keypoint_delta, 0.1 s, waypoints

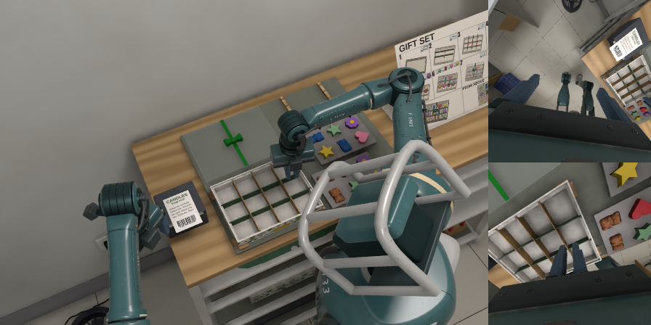R 51 1181 800, 0 100 0, 98 0 17, 12. L -267 957 466, 0 100 0, 50 0 87, 110. Base. Camera 2147, -6 81 58, 100 7 0

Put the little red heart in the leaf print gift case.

R499499500500501500500501500 L500500500 B536541418
